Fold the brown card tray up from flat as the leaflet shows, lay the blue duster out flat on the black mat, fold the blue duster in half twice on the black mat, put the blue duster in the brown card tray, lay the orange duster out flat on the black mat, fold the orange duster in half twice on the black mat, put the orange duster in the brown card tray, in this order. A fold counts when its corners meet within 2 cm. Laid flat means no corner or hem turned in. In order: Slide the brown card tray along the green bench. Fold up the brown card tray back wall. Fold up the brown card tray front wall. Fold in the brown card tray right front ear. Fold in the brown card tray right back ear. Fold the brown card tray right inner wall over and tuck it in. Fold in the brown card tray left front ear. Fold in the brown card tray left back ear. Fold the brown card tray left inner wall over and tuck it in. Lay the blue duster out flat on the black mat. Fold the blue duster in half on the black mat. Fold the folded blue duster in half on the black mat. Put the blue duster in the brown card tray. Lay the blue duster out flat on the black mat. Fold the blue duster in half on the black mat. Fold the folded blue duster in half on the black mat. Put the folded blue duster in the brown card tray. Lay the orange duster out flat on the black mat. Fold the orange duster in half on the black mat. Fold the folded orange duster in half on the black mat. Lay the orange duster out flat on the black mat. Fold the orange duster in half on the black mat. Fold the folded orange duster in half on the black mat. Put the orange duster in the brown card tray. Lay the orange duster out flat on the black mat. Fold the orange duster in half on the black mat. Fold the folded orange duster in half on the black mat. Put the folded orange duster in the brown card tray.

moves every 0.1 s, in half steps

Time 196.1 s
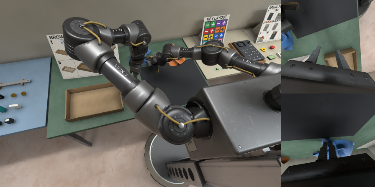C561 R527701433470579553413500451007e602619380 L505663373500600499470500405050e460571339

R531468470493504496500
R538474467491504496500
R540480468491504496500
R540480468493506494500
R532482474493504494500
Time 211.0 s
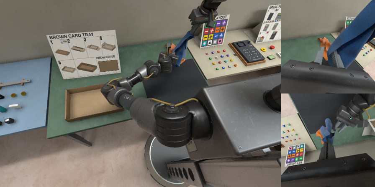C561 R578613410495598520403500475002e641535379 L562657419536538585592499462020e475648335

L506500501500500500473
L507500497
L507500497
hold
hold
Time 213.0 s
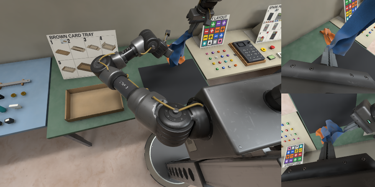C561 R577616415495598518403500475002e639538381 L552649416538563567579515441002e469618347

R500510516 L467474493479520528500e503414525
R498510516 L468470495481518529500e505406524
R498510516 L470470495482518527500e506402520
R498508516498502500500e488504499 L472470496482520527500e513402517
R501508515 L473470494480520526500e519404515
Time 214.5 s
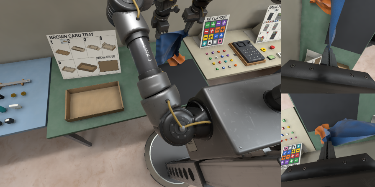C561 R576623427496599514403500475002e632544384 L533625414501599516528515405002e493555357

L492488498494506509500
hold
hold
R500500500498500500500
hold
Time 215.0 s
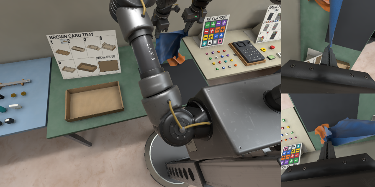C561 R576623427496599513403500475002e631545384 L532624413497599513525514404002e497551356

hold
hold
hold
hold
hold
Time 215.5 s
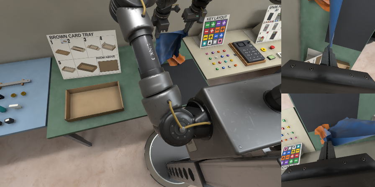C561 R576623427496599513403500475002e631545384 L532624413497599513525514404002e497551357

hold
hold
hold
hold
hold
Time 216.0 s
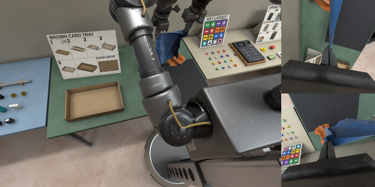C561 R576623427496599513403500475002e631545384 L532624414497599513525514404002e497551357

hold
hold
hold
hold
hold
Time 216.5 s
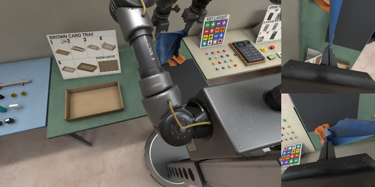C561 R576623427496599513403500475002e631545384 L532624414497599513525514404002e497551357

hold
hold
R500502498500494498500 L500502498
R499506496498486498500 L500506498498500500500e504496499
R500512492497474497500 L500510498496500499500
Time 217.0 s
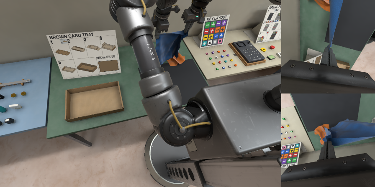C561 R576624427497599512405501469002e631545384 L532625413497599513525513404002e497551356

R500514490497466497500 L500514498494502499500e508494500
R500516490497462497500 L499516496494502499500
R500516490495464497500 L499516496494500499500e506496501
R500516490495464497500 L499516494494500499500
R501516488495462495500 L501516494494500499500e508496502
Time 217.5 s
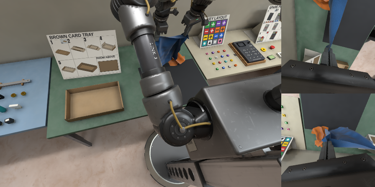C561 R576628424496600507419501441002e631545384 L532629412498600508524508403002e498551357

R501516488495462495500 L501516494494500499500
R501516488495462497500 L501514496494500499500e508496502
R500516490497462497500 L501514496494500499500
R500516490497462497500 L501514496494500499500e508498502
R500516490495462497500 L501516496494500499500
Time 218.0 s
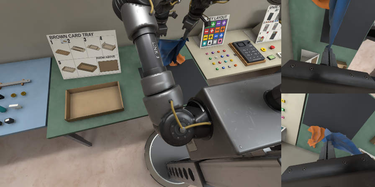C561 R576632422498600503440501420002e629546384 L532632411499600503525503403002e500551358

R502516490495466497500 L499516496494500499500
R502512492497470497500 L499514496
R502510492498478498500 L498510498496500499500
R503504497498488498500
R502502498
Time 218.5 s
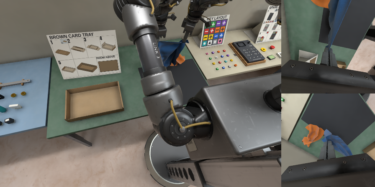C561 R576635420500600500460500408002e628546384 L532635411500600499525499403002e501552359

hold
hold
hold
hold
hold
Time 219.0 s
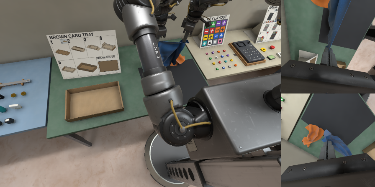C561 R576635420500600499460500408002e627546384 L532635411500600499525499403002e501552359

hold
hold
R505496485500506498500 L504498482498500500500
R511494468498512498500 L508494465
R518490445495520495500 L513490443494500499500e480474477
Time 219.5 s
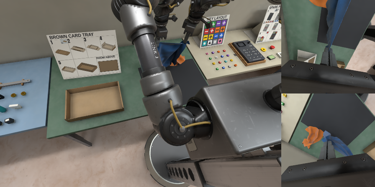C561 R577634416501600499455499411002e629545383 L533635407500600499525499403002e499552358

R522490429493526494500 L516486428492500498500
R524490419493528494500 L520486418490500498500e477472472
R524490419493528494500 L521488416490500498500
R524490419492530492500 L519490416490500498500
R524492419492530492500 L519492416490500498500
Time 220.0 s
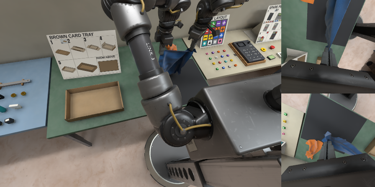C561 R583632397505600493435497424002e637542384 L538632387502600492524492403002e493546352

R525496417492530492500 L519494416489500495500
R525498417491530494500e526496502 L519494416488500497500e479492483
R525502417491530494500 L521496416490500498500
R525504417491530494500 L523500417490500498500
R525506417491528494500 L521504416488500497500
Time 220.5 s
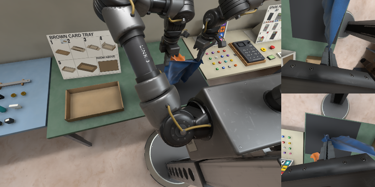C561 R589632376507599485418497443002e644541385 L543632367504599484524484404002e488545348

R522508419491530494500 L519506416488500497500
R520510418492530492500 L520508418490500498500e487504495
R520512418492530492500 L521510416490500498500
R522512419491528494500 L523510417490500498500
R521510423491528494500e510514510 L522510421491500496500
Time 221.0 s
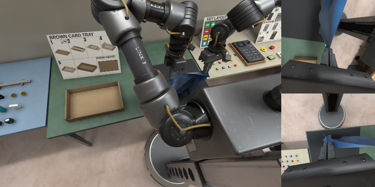C561 R594635357507597477406499465002e647545388 L548634347506597477524476406002e485547348

R518508436493524494500 L517508434491500496500
R513506452495518497500 L511506449
R506504473496510499500 L506502473496500499500
L503500488
hold
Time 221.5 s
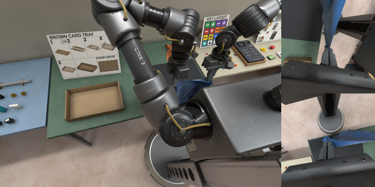C561 R596636348506596473403500475002e648547389 L550635339507596473523472407002e485549348

L500500500
hold
R500500500500500498500
hold
hold
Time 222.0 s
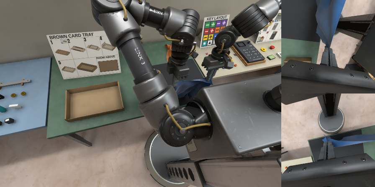C561 R596636348507596473403500475002e648547389 L550635339507596473523472407002e485549348

hold
hold
hold
hold
hold
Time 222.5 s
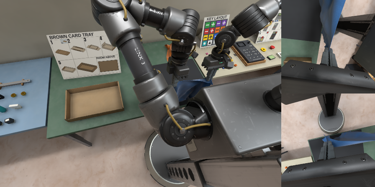C561 R596636348507596473403500475002e648547389 L550635339507596473523472407002e485549348

hold
hold
hold
hold
hold
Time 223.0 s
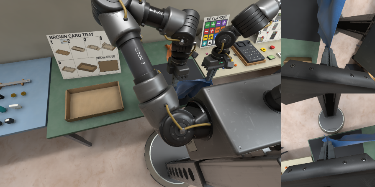C561 R596636349507596473403500475002e648547389 L550635339507596473523472407002e485549348

hold
hold
hold
hold
hold
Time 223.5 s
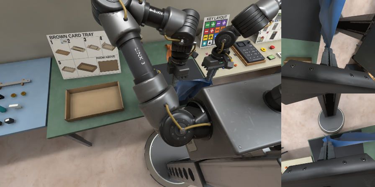C561 R596636349507596473403500475002e648547389 L550635339507596473523472407002e485549348

hold
hold
hold
hold
hold
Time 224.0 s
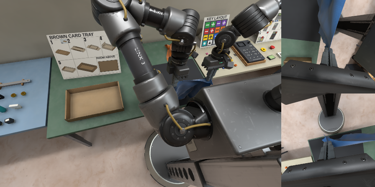C561 R596636349507596473403500475002e648547389 L550635339507596473523472407002e485549348

hold
R498506510 L498506510
R495514523 L495512523e501504504
R491526541 L489524541502500500500
R488536555502500500500 L486534552506500501500
